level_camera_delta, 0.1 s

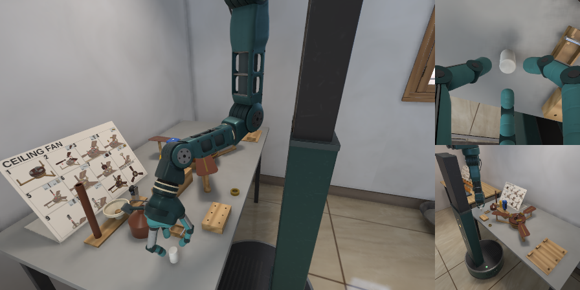R -141 456 382, 0 100 0, 49 0 87, 44, tips 0 -30 153, 26 15 152, -26 15 152. Base. Camera 1249, -1 41 91, 100 3 0

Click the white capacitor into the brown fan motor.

R502525499500500500499t500500500i500500500m500500500 B500500500
